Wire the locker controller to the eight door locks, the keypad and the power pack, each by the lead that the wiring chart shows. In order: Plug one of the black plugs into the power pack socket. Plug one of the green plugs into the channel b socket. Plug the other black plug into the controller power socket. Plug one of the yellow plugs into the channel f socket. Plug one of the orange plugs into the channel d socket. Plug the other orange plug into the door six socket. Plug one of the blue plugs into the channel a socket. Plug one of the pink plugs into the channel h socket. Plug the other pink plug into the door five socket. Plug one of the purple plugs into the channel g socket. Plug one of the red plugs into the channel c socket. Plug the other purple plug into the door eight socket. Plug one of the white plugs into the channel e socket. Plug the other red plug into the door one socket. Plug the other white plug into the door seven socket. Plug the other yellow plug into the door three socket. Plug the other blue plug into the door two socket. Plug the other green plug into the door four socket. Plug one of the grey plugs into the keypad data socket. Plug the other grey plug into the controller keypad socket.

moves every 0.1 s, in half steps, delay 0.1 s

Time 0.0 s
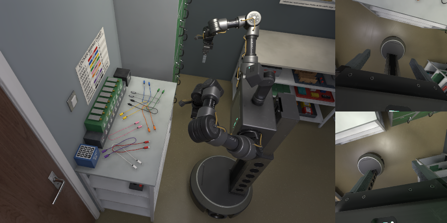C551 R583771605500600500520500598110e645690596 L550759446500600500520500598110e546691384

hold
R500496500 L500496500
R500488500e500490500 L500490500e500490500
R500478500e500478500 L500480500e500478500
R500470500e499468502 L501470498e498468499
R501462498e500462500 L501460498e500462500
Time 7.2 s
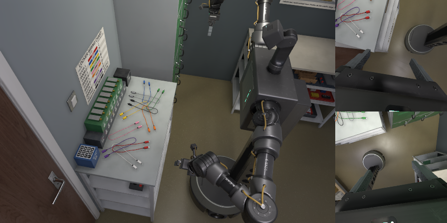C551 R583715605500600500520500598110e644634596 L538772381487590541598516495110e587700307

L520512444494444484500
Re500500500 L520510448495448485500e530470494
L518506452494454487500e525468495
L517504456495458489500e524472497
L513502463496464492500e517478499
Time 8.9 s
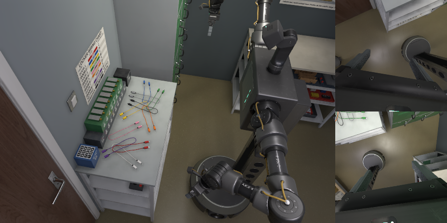C551 R583715605500600500520500598110e645634595 L547776357482597519571500570108e601687305

R498502470494492501500 L502500501500500500460
R497502457492490502500 L500500500500500500461
R495502435489486502500
R495504413486480503500
R496504397482476502500
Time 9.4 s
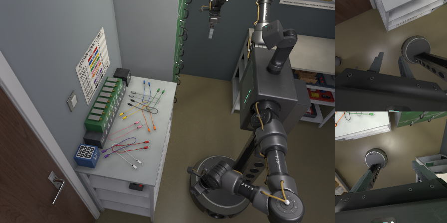C551 R582716595499600494512506599110e646635596 L547776357482597519571500570040e601687305

R493504390479476503500
R493506390480476501500
R492510396480476501500
R489510397480476501500 L500500500
R489506397479478498500
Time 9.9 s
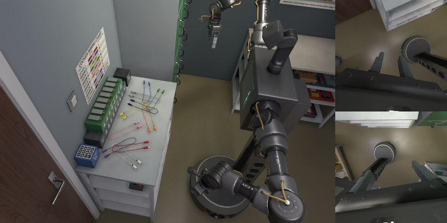C551 R580718566500597478489522597110e643636598 L547776357482597519571500570040e601687305

R490504395481478497500
R491504391479476498500
R493506390479476498500
R497506392481476497500
R496506397480478494500
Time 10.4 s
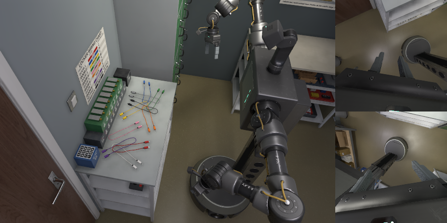C551 R578719537509592463470538587110e628635595 L547776357482597519571500570040e601687305

R491506398480478494500e414508482
R489504411484480495500e417520488
R489500426486484496500e427526490
R494500451489490498500e452524497
R499500473494496498500e473518501 L502498501
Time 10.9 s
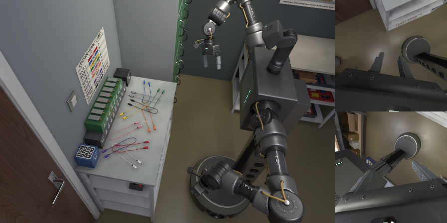C551 R576721513522586453456552574110e607637590 L547776357482597519571500570040e601687305

R502500487496498499500e484512502
R502500489496498499500
R499500487
R496500488498498499500
R497500491
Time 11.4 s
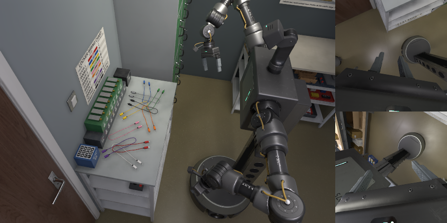C551 R576721507524583450455555570110e602639590 L547776357482597519571500570040e601686305

hold
hold
hold
hold
hold
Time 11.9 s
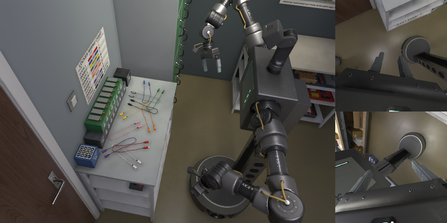C551 R576721506525583450455555570110e601639589 L547776357482597519571500570040e601686305

B500500496
B501500489
B502500480
B503500471
R499500504 B504500463
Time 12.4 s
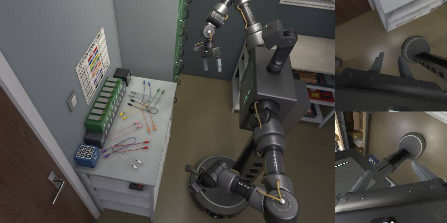C551 R577721508523583450457555571110e605639590 L543776360482596519573500568040e595686306

L498500503 B505500455
R501500503 L498500503 B506500449
B506500442
B507500436
B508500431
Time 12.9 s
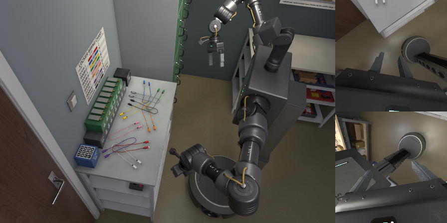C551 R584721521514583446470555578110e627639596 L525776381486597522584500554040e566687318

L501498503 B508500428
R501500503 B508499423
B508499421
L502500501 B509499420
B509499420
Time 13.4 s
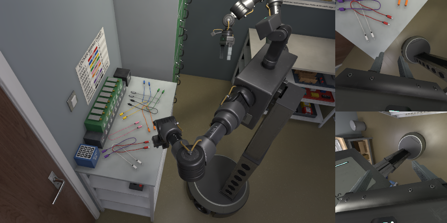C551 R600721537498583445493555583110e662639598 L504776420493597525596500528040e526687348

B509499419
B509499421
B508499423
B508499426
B508499429
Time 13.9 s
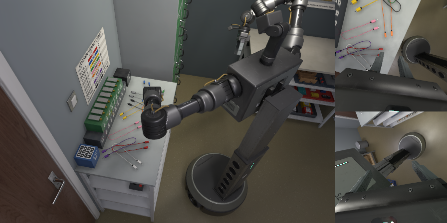C551 R622721549481583448519555581110e699639588 L494776466501597526600500497040e494687391

B507499435
B506499439
B506500446
L499500497 B505500453
B504500461
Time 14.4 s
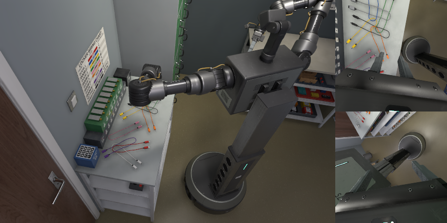C551 R642721553469583454538555574110e726639572 L497776504507597525596500473040e478687432

B504500468
L499498497 B503500476
R498500499 B501500484
L499500497
B505500504
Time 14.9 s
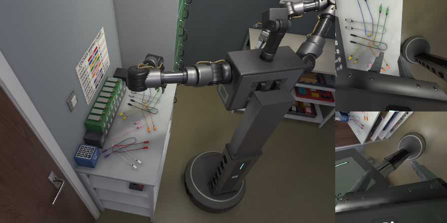C551 R651721554464583458546555569110e736639563 L502776521510597524593500462040e475687451

B514500518
R497500505 B524501533
L494504508 B533501546
R491504513498498499500 L493504507 B542502556
R493502507 B549503565
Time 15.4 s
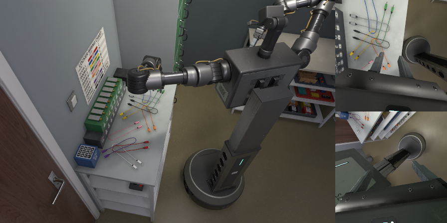C551 R641720563468583455540555573110e725639580 L496775518507597525596500470040e475686446

L498502499500498500500 B553503571
B554503571
B553504571
L499498497 B551503569
B546503559
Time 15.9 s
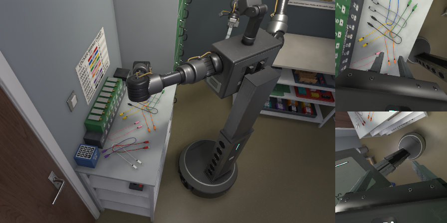C551 R606721590482583448518555581110e683639628 L478776507500597526600500498040e478686432

B540502551
B531502540
L504498498 B520501526
B509501511
R512498493 L507496497
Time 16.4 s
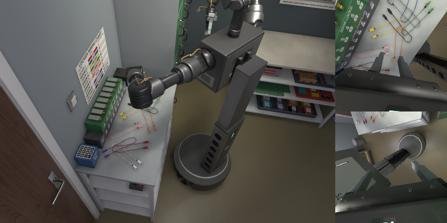C551 R578721602492583445504555583110e648639653 L467776498496597525599500515040e481686423

hold
L504498501500502500500
R498500503
hold
hold
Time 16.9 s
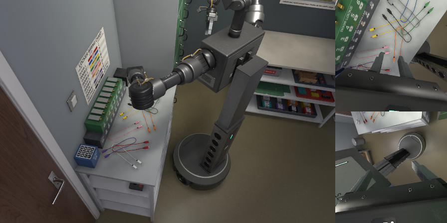C551 R580720601491583445504555583110e648639653 L468776497496597526599500515040e481686424

hold
hold
hold
L497510519500500500491 B500500500
L490526541
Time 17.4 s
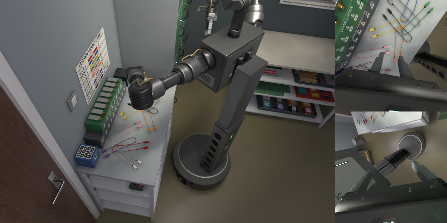C551 R579720601491583445504555583110e648639653 L468776497496597526599500515040e481686424

L485546567500498500500
L480558588500494500500
L479562597498490499500
L478564598497486501500
L477564597497478501500
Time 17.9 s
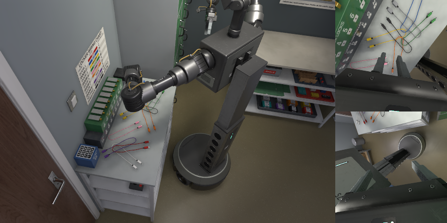C551 R579721601491583445504555583110e648639653 L464788516496597525598499519031e468709439

L478562596497470501500e471572603
L479562597497460501500e472550611
L481562595497450501500e476536616
L478562596496442499500e484536626
L474560593496436499500e492532629
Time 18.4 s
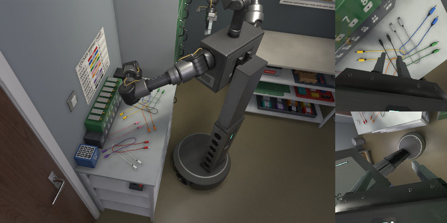C551 R579721601491583445504555583110e648639653 L458806542490597521588499548031e460728469

L475560589497432498500e502528628
L475558582497434498500e513530619
L481550569497446498500
L488542554498458499500
L490534537500470500500
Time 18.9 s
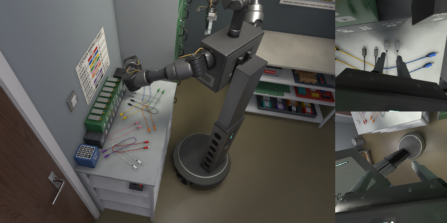C551 R579721602491583445504555583110e648639653 L452821565484598508547500588031e462736501

L495524518500482500500
L497512508
hold
hold
hold
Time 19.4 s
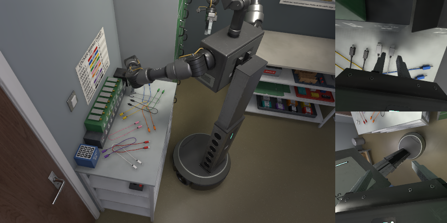C551 R579721602491583445504555583110e648639653 L451827571484599506533500594031e465740509

hold
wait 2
L497516501500496500500
L494534501500494500500
L496542502
L499542502500498500500
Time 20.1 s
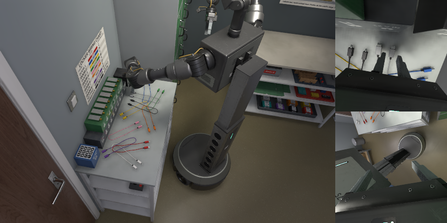C551 R579721601491583445504555583110e648639653 L450831571484599505531500595031e466741510

L500530500
L499516502
L500506500502500501500
hold
hold
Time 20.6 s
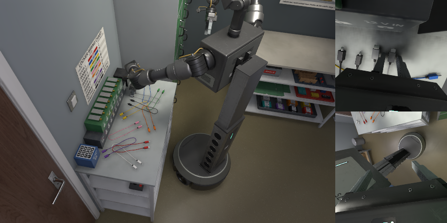C551 R579721602491583445504555583110e648639653 L450838571483598505531500595031e468745511

L500500500500500500469
hold
hold
hold
hold
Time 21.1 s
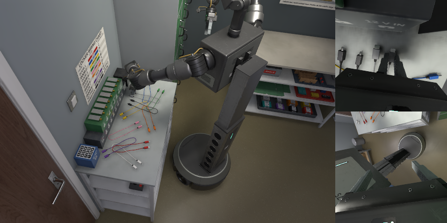C551 R579721602491583445504555583110e648639653 L450838571483598505531500595016e468745511

hold
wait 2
L502480501
L507462500500504500500
L522452503500520500500
L540452505500538500500
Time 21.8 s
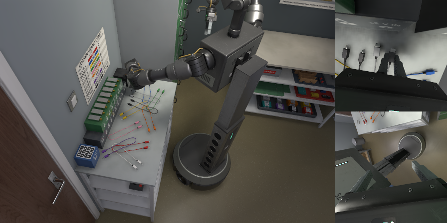C551 R579721602491583445504555583110e648639653 L451832571483598506534500594016e467743510

L560452506500562500500e482474483
L578458506498580499500e484474485
L586464504498590499500e487480487
L588472501498594499500
L590482495498594499500
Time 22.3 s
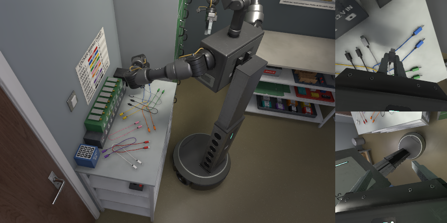C551 R579721602491583445504555583110e648639653 L470821572490598515585501552016e463737505

L590490490499594497500
L589496485501596498500
L586498478500594500500
L584500474500592500500
L581500472498594499500e502498516
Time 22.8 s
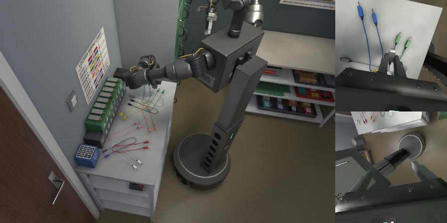C551 R579721602491583445504555583110e648639653 L494819568505598517594501467016e463737504

L576500461498594499500e500494514
L567500453500594500500e497486515
L563506441500594500500e496484514
L556510434498594499500
L550514428498594499500
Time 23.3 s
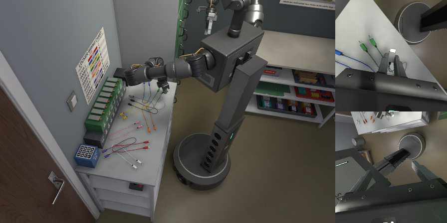C551 R579721602491583445504555583110e648639653 L513820556516599506534501406016e462735508

L544514426500592500500e504502512
L533514424500592500500e499492516
L520514419500594500500e503498507
L506518415498594499500e502508489
L495522410500592500500e501512477
